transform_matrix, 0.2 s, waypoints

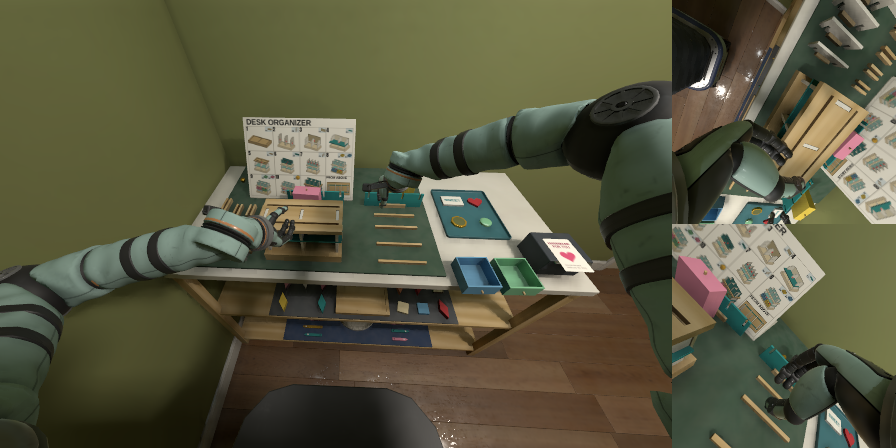R 624 -113 971, 0 1 -100, 100 0 0, 20, tips 13 24 103, 18 55 105, 3 59 104. L 491 137 1033, 96 -27 -11, 13 8 99, 26, tips 13 -20 104, 18 -58 105, 3 -58 105. Base. Camera 119 4 1415, 68 3 -73, 4 -100 0
right matrix: 0.001 1.000 0.000 0.624 1.000 -0.001 0.011 -0.113 0.011 0.000 -1.000 0.971; gripper: 0.020; thumb: 0.013 0.024 0.103; index: 0.018 0.055 0.105; middle: 0.003 0.059 0.104
left matrix: 0.257 0.133 0.957 0.491 0.960 0.078 -0.269 0.137 -0.111 0.988 -0.108 1.033; gripper: 0.026; thumb: 0.013 -0.020 0.104; index: 0.018 -0.058 0.105; middle: 0.003 -0.058 0.105
base: 0.000 0.000 0.000

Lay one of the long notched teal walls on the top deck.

right matrix: 0.002 1.000 0.003 0.625 1.000 -0.002 0.007 -0.112 0.007 0.003 -1.000 0.972; gripper: 0.025; thumb: 0.013 0.020 0.104; index: 0.018 0.058 0.105; middle: 0.003 0.058 0.105
left matrix: 0.258 0.132 0.957 0.491 0.960 0.079 -0.269 0.137 -0.112 0.988 -0.107 1.036
base: -0.001 0.000 0.000
